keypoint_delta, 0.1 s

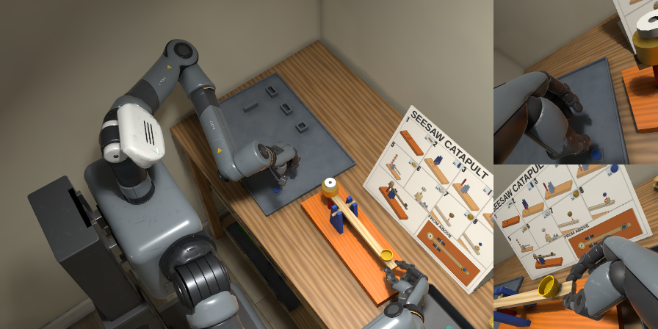R 219 1448 620, -47 37 80, 88 23 41, 6, tips 17 29 123, 24 58 125, 6 45 63, -14 43 56. L -43 1454 929, 1 100 0, -59 0 -80, 34, tips 17 -21 124, 26 -72 125, 6 -72 124, -13 -41 66. Camera 1562, -9 83 55, 99 11 0

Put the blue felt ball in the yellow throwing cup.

R500500500505501502495499497t506526491i498474487m500500500r500500500 L480531501499501495500501505t500501500i500499500m500499500r500500499
